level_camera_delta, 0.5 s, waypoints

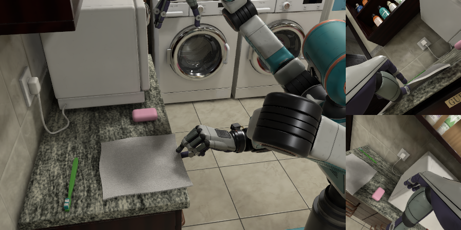R 13 296 902, 0 100 0, -99 0 -16, 93, tips 15 -10 122, 21 103 119, 4 105 123, -13 105 119, -28 101 98. L 25 567 653, -80 58 -16, 57 81 11, 0, tips 16 -39 122, 17 -58 121, 7 -37 87, -9 -32 79, -18 -33 70. Camera 592, 0 56 83, 100 0 0

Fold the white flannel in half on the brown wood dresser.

R500500500 L493495498502500486500t499493500i500498501m500500500r500500500l500500500
